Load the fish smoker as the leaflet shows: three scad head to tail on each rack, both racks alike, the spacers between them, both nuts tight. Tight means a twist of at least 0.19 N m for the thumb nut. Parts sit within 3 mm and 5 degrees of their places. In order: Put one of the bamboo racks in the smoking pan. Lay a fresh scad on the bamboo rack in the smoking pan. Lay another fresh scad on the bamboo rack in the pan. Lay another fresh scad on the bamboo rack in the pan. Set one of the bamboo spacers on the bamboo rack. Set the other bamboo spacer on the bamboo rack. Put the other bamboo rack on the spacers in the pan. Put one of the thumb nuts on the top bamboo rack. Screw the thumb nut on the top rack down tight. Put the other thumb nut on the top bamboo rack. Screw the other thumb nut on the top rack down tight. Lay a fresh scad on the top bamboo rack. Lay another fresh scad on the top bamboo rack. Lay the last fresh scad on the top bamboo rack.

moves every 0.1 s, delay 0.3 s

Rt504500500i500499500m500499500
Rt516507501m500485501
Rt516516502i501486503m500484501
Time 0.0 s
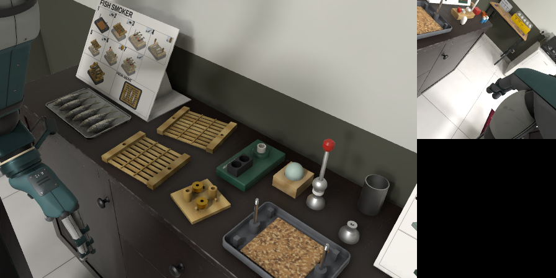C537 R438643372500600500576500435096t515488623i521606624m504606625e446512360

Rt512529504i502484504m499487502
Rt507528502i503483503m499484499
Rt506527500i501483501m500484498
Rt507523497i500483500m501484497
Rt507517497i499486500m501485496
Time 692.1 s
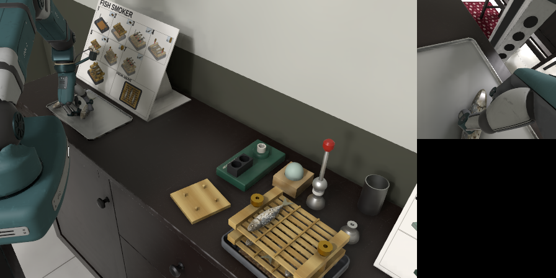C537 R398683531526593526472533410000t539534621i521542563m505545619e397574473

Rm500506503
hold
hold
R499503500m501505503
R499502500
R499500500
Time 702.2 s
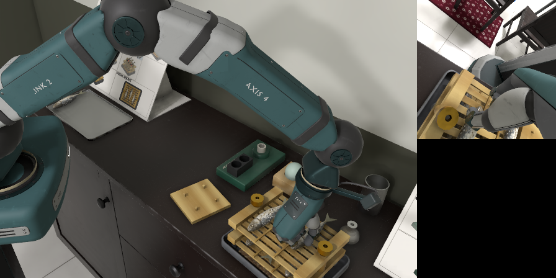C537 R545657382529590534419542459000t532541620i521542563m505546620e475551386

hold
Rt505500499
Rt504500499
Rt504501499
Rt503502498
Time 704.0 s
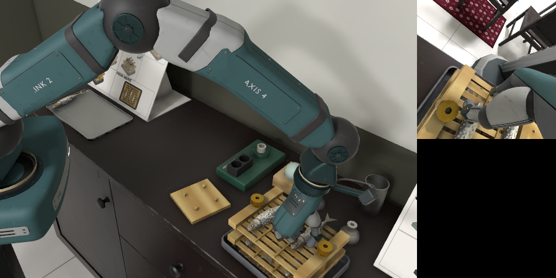C537 R546657385531589534421544457000t544545616i521542563m504550621e475550388

R502507502500499499500
R501508500
R500507499
R500504500
hold
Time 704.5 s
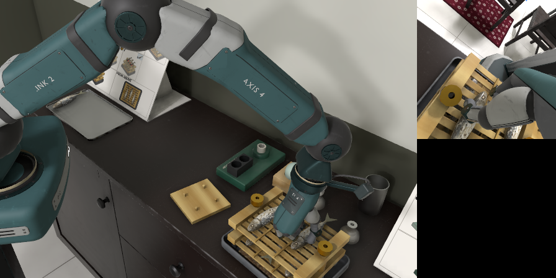C537 R547660389533587536425547454000t544545615i521542563m504550621e476551389

R500500500
hold
Rt493498502
hold
hold
Rt493498501
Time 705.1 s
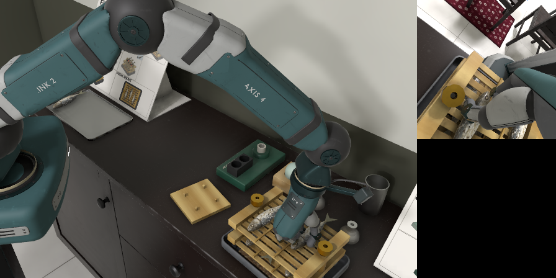C537 R547662389533587536425547454000t543545615i521542563m504550621e476552389

Rt492497501
Rt492496502
Rt492496501
R499501502500499500500t492499501m501501501
Rt492502500
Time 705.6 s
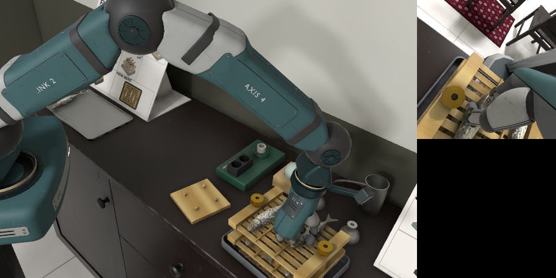C537 R547662388533587536425547454000t538543616i521542563m504550621e476552389

R499501502t492506499
Rt495508498
Rt499508498m500499499
Rt501507498m499497498
R500500499t503503501m499496497
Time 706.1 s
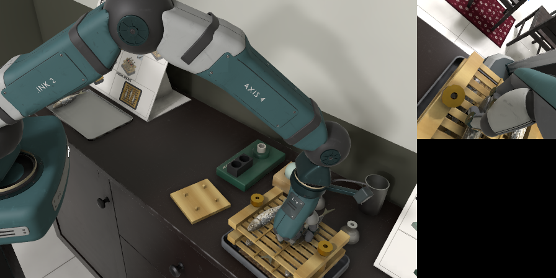C537 R547662389533587536425547454000t532542616i521542563m505551623e476552389

Rt502501502m500495497
R499499498t501497503
R497498497t502491504m501499500
R496498496m500502502
R496498495t501495501m500504503
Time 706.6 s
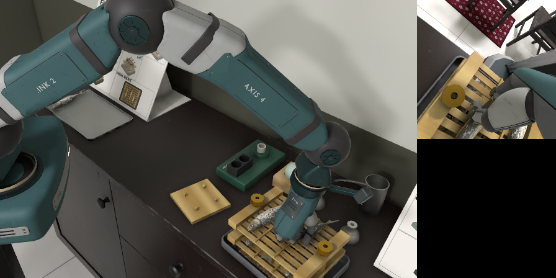C537 R547662388533587536425547454000t534549616i521542563m504548620e476552389

R496499494t500495501
R496500495500499500500t499497500m500501500
R496500495t499499500
R496500495500499500500
R496501495t499503499
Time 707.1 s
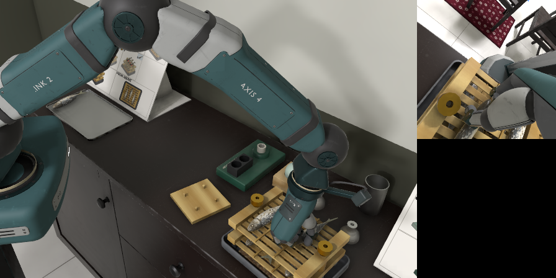C537 R545661386533587537425548454000t536540620i521542563m505551623e475550388

R497501495t500505500
R498501495500500500500t501503501
R499502495t500502502
hold
hold
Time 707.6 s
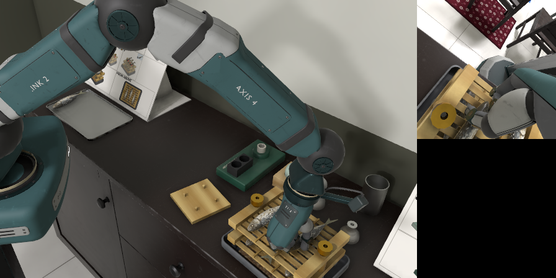C537 R543662383532587538426548453000t536542620i521542563m505550622e474549386

Rt499500500
hold
hold
Rt499500500
hold
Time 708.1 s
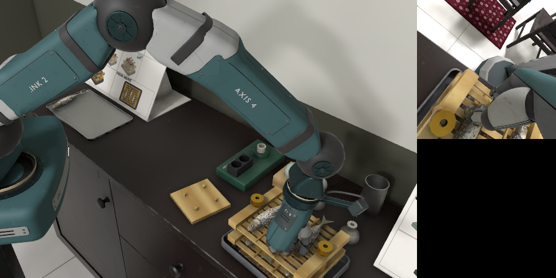C537 R543662382532587538426548453000t536543621i521542563m505550621e474549386

hold
hold
hold
hold
hold
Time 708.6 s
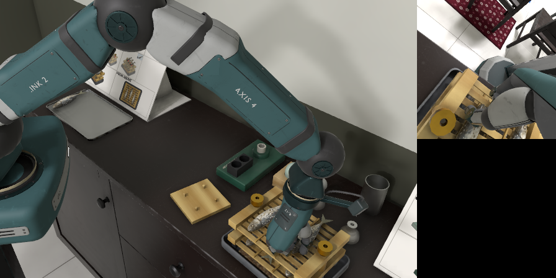C537 R543662382532587538426548453000t535542621i521542563m505550621e474549386

hold
hold
hold
hold
hold
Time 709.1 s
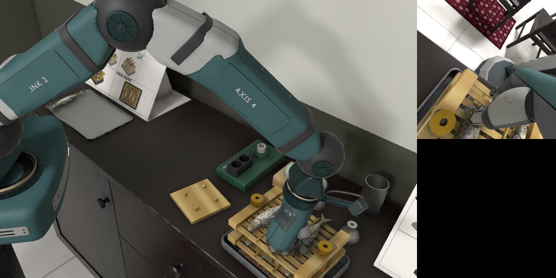C537 R543662382532587538426548453000t535542621i521542563m505550621e474549386

hold
R501495502
R502490504500501500500
R506491507499503500500
R510494510499504500500
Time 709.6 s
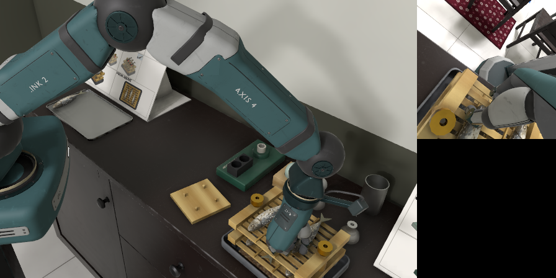C537 R543662382532587538426548453000t535542621i521542563m505550622e474549386

R513497513499503500500
R513499514499503500500
R513499514499503500500
R513500513499502500500
R512501512499501500500
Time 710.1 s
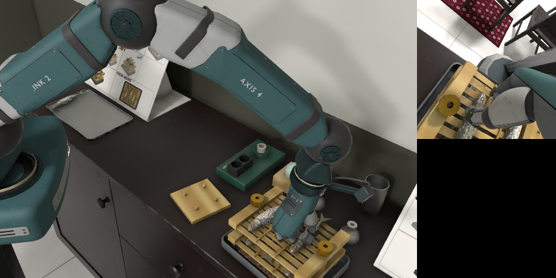C537 R547658387534588534423547456000t535542621i521542563m505550622e475551389

R511501511
R510501510
R509501509
R506500505
hold
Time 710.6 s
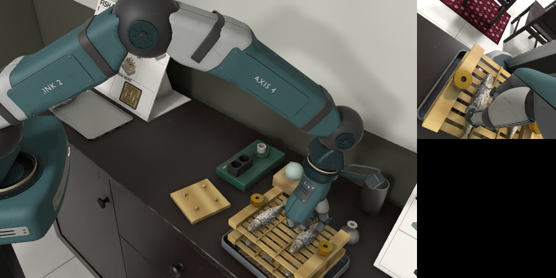C537 R554658395535588532422546458000t535542621i521542563m505550622e479556393

hold
hold
R500500500500501500500t492500501
Rt494498501
Rt495498501
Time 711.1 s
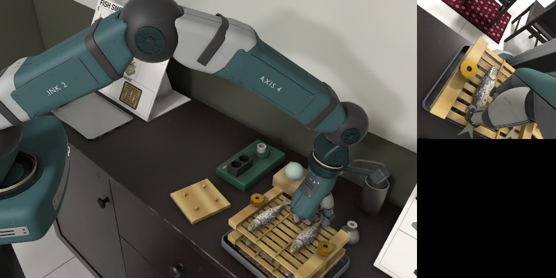C537 R556658396535588532422546458000t535542621i521542563m505550622e480557394

Rt498498500
Rt499499500
Rt499502499
Rt500501500
Rt500499501
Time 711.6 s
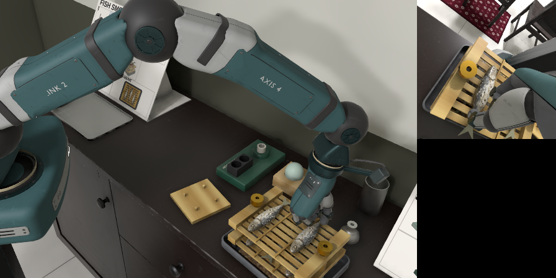C537 R556658396535588531422546458000t528541622i521542563m505550622e480557394

Rt500498502
Rt500498502
Rt500498502
Rt500498501
Rt501508497
Rt502509497
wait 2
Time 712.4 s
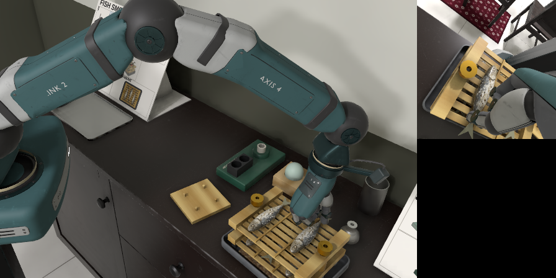C537 R556658396535588531422546458000t528538624i521542563m505550622e480557394

hold
hold
Rt501500499
Rt502500499
Rt502498500
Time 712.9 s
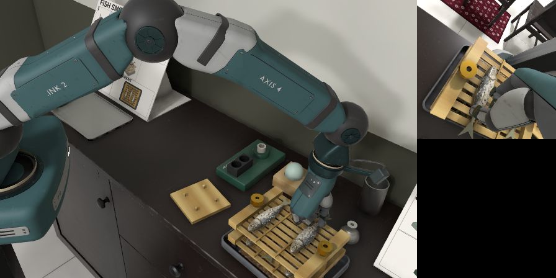C537 R556658396535588531422546458000t530547622i521542563m505550622e480557394

hold
hold
R500502499t500499500
R500504499t500499500
R499505499
R499504499
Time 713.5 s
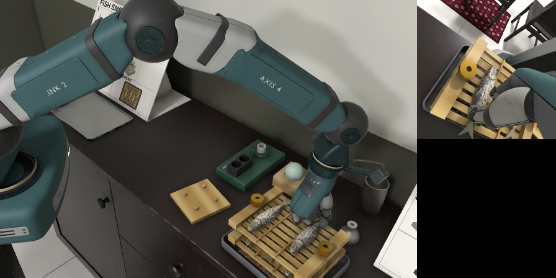C537 R556659396535588531422546458000t532546621i521542563m505550622e480557394

R498503498
R497503497
R497502496
R497501496
R496500496
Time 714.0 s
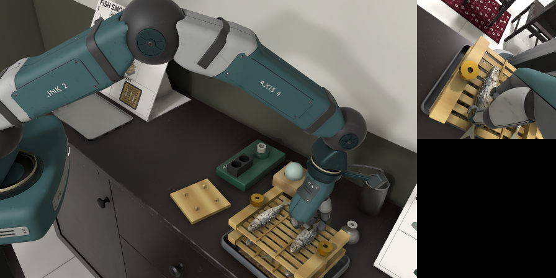C537 R555661395535588532422546458000t532545621i521542563m505550622e480557393

R496499495
R497499494
R498500494
R498500495
R498500495500500500500
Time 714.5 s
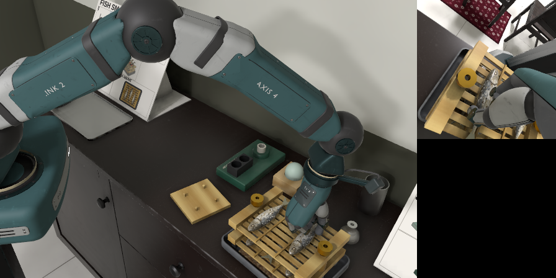C537 R553661393535588532422546458000t532545621i521542563m505550622e479556392

R499500495
R499500495
R499501495
R499501496
R499500498
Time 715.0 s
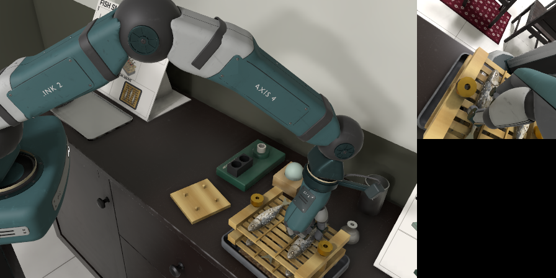C537 R553661390535588532422546459000t532545621i521542563m505550622e479555390

R499500499t499497500
Rt498495501
Rm499501501
R500500500500500500500t499500500
R501500500500501500500t501504499
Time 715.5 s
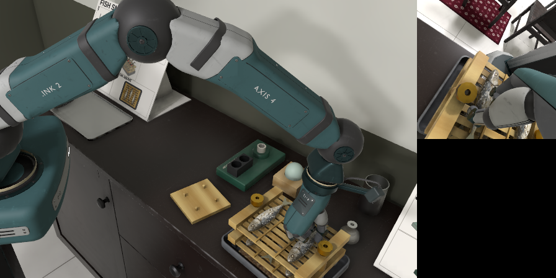C537 R552661388535588532422546459000t531542621i521542563m505550622e478555390

R501500500500502500500t501505498m500500499
R501500500499503500500t501506498
R501499499499503500500
R501500499499503500500t501502500m501500500
hold
